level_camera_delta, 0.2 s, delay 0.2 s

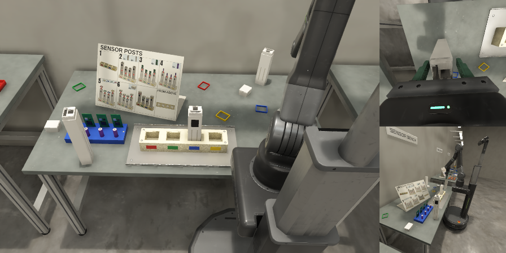R 445 694 803, -1 100 0, -100 -1 -3, 68. Base. Camera 926, 1 72 70, 100 -2 0

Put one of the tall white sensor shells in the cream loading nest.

R499500500500500499466 B500500500
